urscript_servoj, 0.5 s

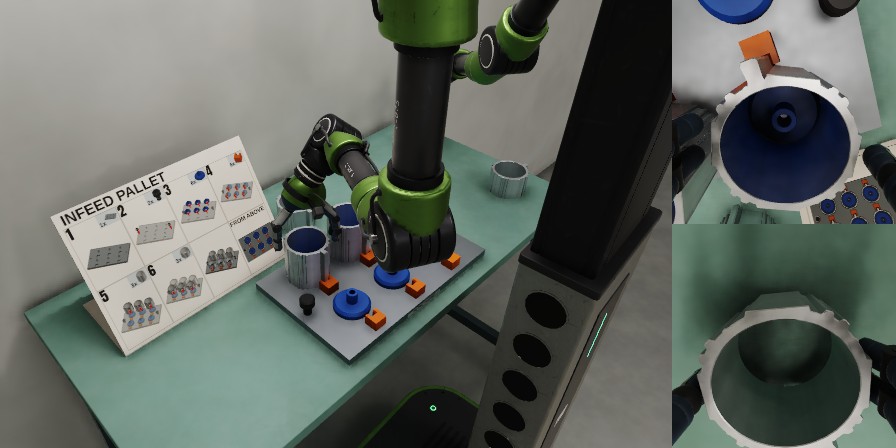R joints 38 25 45 40 -49 109, 551 -514 61, 0 0 -100, -98 -20 0, 88, tips 0 -52 145, 12 53 147, -12 53 146. L joints -30 -10 100 -40 -93 -90, 383 129 123, -3 1 -100, 47 89 0, 105, tips 0 62 145, 12 -60 147, -12 -61 147. Torso joints 838. Base. Camera -265 731 864, 53 -57 -62, -73 -68 0
servoj([0.6552, 0.4404, 0.7858, 0.7034, -0.8567, 1.9106]) # right
rq_move(77) # right
set_thumb([0.000, -0.052, 0.145]) # right
set_index([0.012, 0.053, 0.147]) # right
set_middle([-0.012, 0.053, 0.146]) # right
servoj([-0.5169, -0.1732, 1.7467, -0.6940, -1.6166, -1.5663]) # left
rq_move(42) # left
set_thumb([0.000, 0.062, 0.145]) # left
set_index([0.012, -0.060, 0.147]) # left
set_middle([-0.012, -0.061, 0.147]) # left
set_torso([0.838])
set_base([0.000, 0.000, 0.0000])

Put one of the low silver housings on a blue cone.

servoj([0.6189, 0.2387, 1.4199, 0.6016, -1.2825, 2.0832]) # right
rq_move(107) # right
set_thumb([0.000, -0.026, 0.142]) # right
set_index([0.012, 0.031, 0.146]) # right
set_middle([-0.012, 0.029, 0.146]) # right
servoj([-0.6270, -0.0587, 1.7310, -0.6955, -1.7519, -1.5464]) # left
rq_move(39) # left
set_index([0.012, -0.062, 0.147]) # left
set_middle([-0.012, -0.062, 0.147]) # left
set_base([0.000, 0.000, 0.0001])
